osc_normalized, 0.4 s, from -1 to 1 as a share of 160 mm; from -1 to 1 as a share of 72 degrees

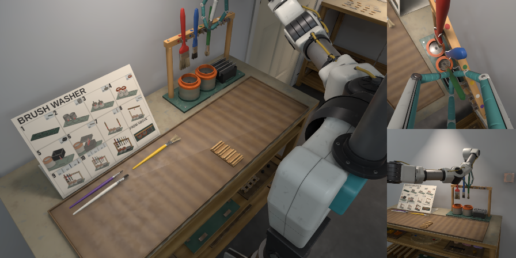R 706 -445 305, 22 1 -97, 55 -83 12, 10, tips 0 -11 198, 11 6 199, -10 6 198. Base. Camera -30 386 851, 49 -50 -72, -70 -71 2

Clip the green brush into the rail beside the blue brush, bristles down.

[0.061, 0.003, -0.012, 0.002, 0.002, -0.001, 1.00, 0.000, 0.000, 0.000, -0.007, -0.005, -0.003, -0.003, 0.007, 0.005, 0.000, 0.000, 0.000]
